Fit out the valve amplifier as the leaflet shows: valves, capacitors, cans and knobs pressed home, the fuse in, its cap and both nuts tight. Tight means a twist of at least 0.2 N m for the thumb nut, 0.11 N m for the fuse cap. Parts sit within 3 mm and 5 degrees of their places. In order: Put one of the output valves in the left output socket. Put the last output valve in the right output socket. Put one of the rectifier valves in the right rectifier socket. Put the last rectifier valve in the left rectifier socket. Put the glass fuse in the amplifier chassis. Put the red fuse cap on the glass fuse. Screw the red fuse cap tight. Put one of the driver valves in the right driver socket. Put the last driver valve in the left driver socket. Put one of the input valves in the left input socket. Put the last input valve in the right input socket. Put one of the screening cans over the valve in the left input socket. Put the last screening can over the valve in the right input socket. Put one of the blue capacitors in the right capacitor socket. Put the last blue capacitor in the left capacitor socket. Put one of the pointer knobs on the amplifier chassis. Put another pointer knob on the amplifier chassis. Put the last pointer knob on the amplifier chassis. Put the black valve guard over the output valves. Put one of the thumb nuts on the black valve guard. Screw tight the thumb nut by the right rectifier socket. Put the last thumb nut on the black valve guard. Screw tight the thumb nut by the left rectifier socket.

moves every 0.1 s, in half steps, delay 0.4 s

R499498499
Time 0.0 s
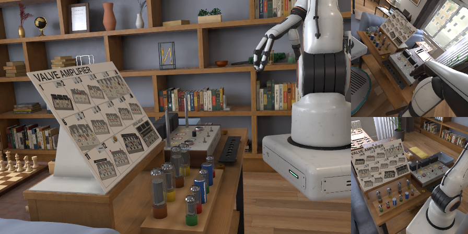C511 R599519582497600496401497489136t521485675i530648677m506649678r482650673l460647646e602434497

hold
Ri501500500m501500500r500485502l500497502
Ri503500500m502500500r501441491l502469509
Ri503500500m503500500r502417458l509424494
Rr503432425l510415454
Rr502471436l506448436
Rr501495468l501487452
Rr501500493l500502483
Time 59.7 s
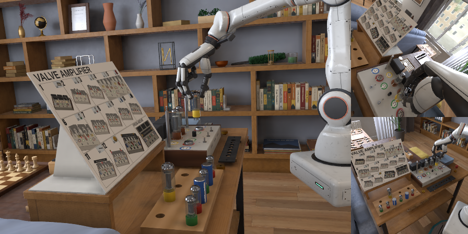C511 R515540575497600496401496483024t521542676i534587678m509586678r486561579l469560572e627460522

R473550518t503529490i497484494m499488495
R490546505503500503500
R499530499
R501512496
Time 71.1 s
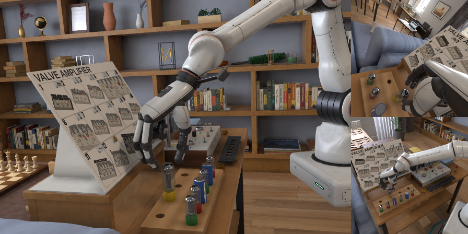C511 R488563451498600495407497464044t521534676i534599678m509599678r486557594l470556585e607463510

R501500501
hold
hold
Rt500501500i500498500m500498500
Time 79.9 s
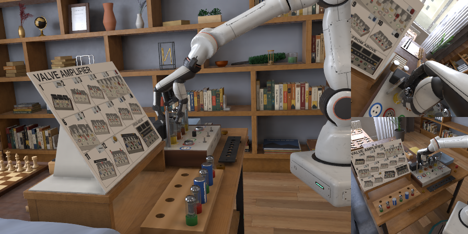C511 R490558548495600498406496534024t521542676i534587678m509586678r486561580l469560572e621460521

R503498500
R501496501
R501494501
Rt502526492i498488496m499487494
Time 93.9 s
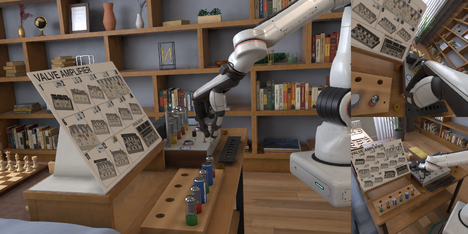C511 R520562511495600499425497566000t521555677i523577678m509563593r486559582l469558575e643461524

R499500548501536499500
R499498548501536499500
R501500547503536497500
R501500547503536500500
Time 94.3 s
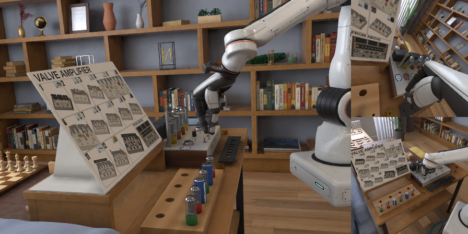C511 R520561524495600500449497586000t521555677i523577678m509564590r485561580l468560572e639460522

R499498548503536500500
R502498548501536499500
R499498548501536499500
R498500550501536499500
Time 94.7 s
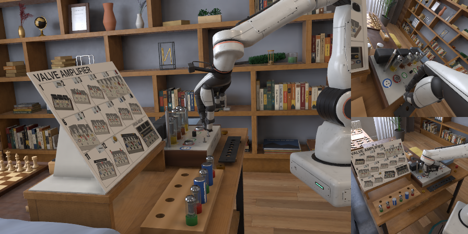C511 R521561535496600501474498597000t521555677i523577678m509564590r485561580l468560572e633460520

R495502550501536499500
R491502554501536499500
R486500557501536499500
R477502561503534500500
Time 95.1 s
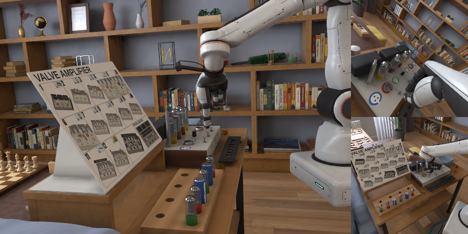C511 R521561546496600502502498600000t521555677i523577678m509564590r485561580l468560572e625460519

R470506562503532500500
R469508558501528499500
R473506551500524500500
R482510532501516501500
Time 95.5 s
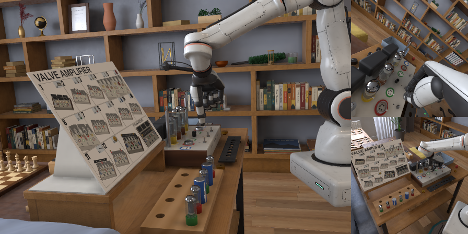C511 R520561557497600503526498597000t521555677i523577678m509564590r485561580l468560572e615461520

R491514516501508501500
R497510506
Rt501506499
Rt501503499i501496498m500499501r500499501l501499501
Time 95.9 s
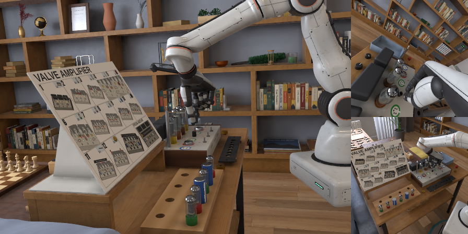C511 R513563571499600504548498588000t521555677i523577678m509564590r485561580l468560572e600464523

Ri501496499m500498503r500498503l502498503
Rm500498504r500498504l502498504
Ri500497499m500499504r500499504
hold
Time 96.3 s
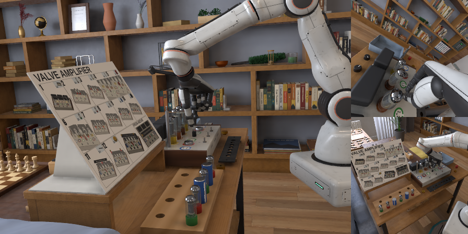C511 R512565572499600504550497587000t521555677i523577678m509564590r485561580l468560572e597466524

R503498497
hold
R503498500m500500501l500500501
hold
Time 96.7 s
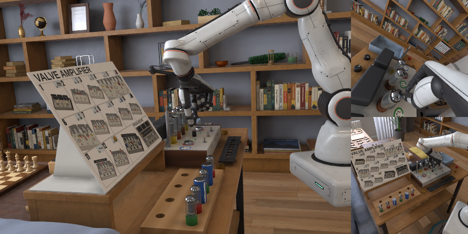C511 R512564572498600504550497587000t521554677i523577678m509562594r485559584l470557576e597466524

hold
R501500501
R503502500
R503504500
R503504500
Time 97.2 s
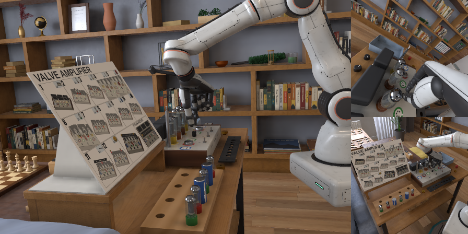C511 R512564572498600504550497587000t521554677i523578678m509562596r485559585l469557577e598465524

R501504501
R500504500
R500506500
R501506499
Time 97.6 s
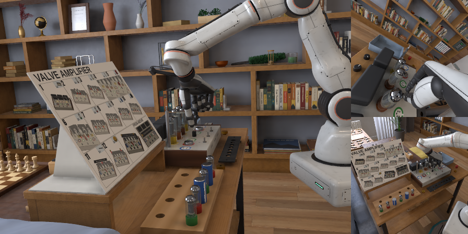C511 R512565572498600504550497587000t521554677i523578678m509562596r485559585l469557577e598465524

R503506500
R503506500
R503508500
R501506501
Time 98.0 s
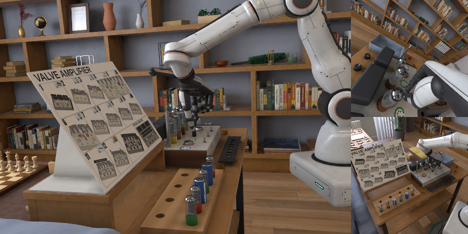C511 R512567572498600504550497587000t521554677i523578678m509562596r485559585l469557577e597466524

R501504501
R503504500
hold
hold
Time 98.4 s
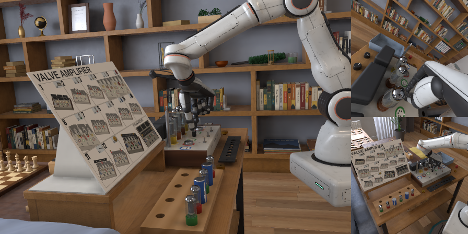C511 R513568572499600504550497587000t521554677i523578678m509562596r485559585l469557577e596466524

R500498500
hold
Rt500503499
Rt500501500i500499500
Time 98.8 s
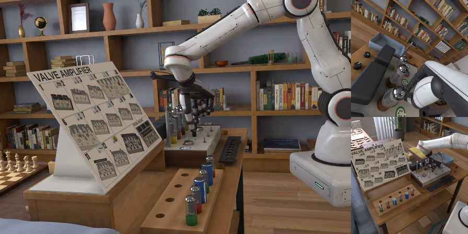C511 R513569572499600504550497587000t521554677i523578678m509562596r485559585l469557577e596466524

Rt500499500i500501500
Rt500499500i500501500
Rt500498500i500502500
Rt500497500i499503500
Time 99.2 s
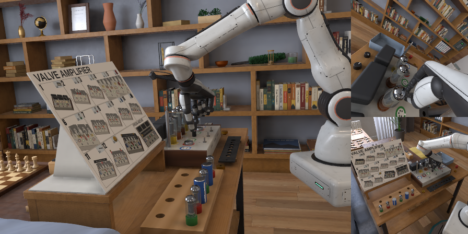C511 R512569572499600504550497587000t521554677i523578678m509562596r485559585l469557577e596466524

Rt500494500i499506500m500500501r500500501l500500501
Ri499506500m500499504r500498504l501499503
Rm500498505r500498505l501499505
Rm500499505r500498504l501498504
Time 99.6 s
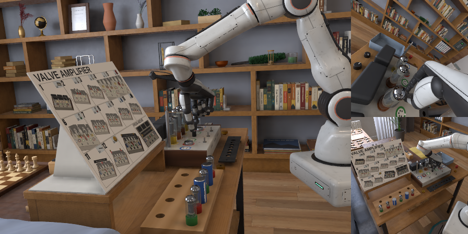C511 R512569572498600504550497587000t521552677i523579678m509562596r485559585l469557577e596466524

Rr500500503l500500503
Rm499501503r500500503l500500502
Rl500500502
hold
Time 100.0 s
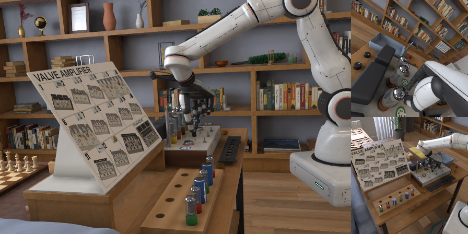C511 R512569572498600504550497587005t521547677i522585678m509561601r486557590l470556581e596466524

Rm500500501
hold
hold
R503488500i500501500
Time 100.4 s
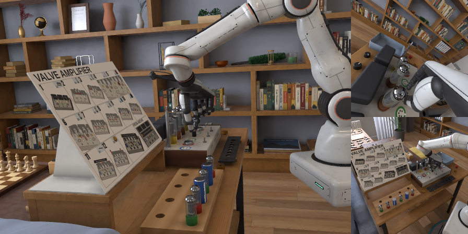C511 R512569572498600504550497587006t521547677i522586678m509562604r486557593l470556584e596466524

R503474500t501499500i500502500
R511462502500494500500
R523460505500488500500t500498500
R533462508500482500500
R539466508500478500500i499502500
R539472508500478500500
R534476507501480499500
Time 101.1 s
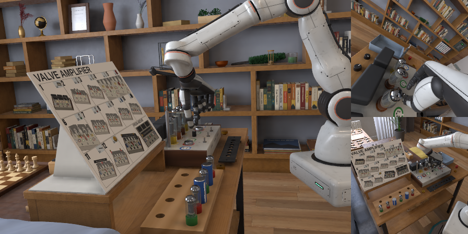C511 R513566572498600504549497587007t521546677i522587678m509562605r486557593l470555585e599465524

R524482506501486499500i500501500
R519488503500490500500
R510494501
hold
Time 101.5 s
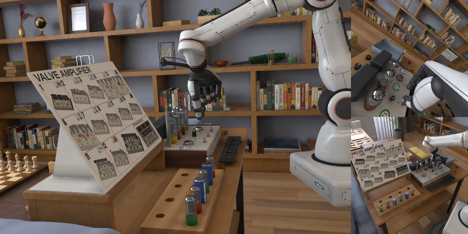C511 R520557573497600504534497594009t521545677i522588678m509562605r486557593l470555585e613461522

hold
hold
R501498501
R503500511500498500500t500498500i499502500
